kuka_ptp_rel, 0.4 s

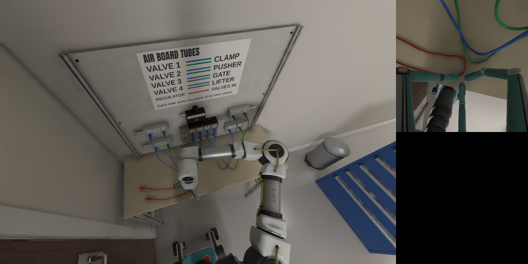R joints 118 35 -101 114 -79 84 2, 447 -48 2, 0 0 -100, -26 -97 0, 12, tips 0 -13 167, 11 6 167, -11 6 167. Torso joints 204. Base. Head -16 53. Camera 219 -27 865, 57 -17 -80, -28 -96 0

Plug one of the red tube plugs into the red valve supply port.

PTP_REL {A1 3.31, A2 0.01, A3 1.29, A4 -0.89, A5 3.62, A6 2.09, A7 -0.85}
GRIP(12.2)
SET_torso({t1 -2.4})
